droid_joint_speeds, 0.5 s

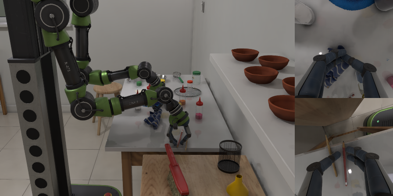R joints -17 6 93 -18 -62 -152, 553 -110 20, 0 0 -100, -99 14 0, 13, tips 0 -16 145, 12 13 146, -12 14 146. L joints -2 -13 115 -14 -64 -159, 446 230 38, 0 0 -100, 96 29 0, 0, tips 0 3 141, 12 -2 143, -12 -8 145. Torso joints 618. Base. Camera 507 -1347 728, -7 93 -37, 100 7 -1

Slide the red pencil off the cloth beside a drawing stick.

[-0.01, 0.00, 0.06, 0.01, -0.06, -0.02, 0.89, 0.000, 0.000, 0.003, 0.000, 0.003, 0.002, 0.000, 0.003, 0.002, 0.00, 0.00, 0.00, 0.00, 0.00, 0.00, 1.00, 0.000, 0.000, 0.000, 0.000, 0.000, 0.000, 0.000, 0.000, 0.000, 0.000, 0.000, 0.000, 0.000]
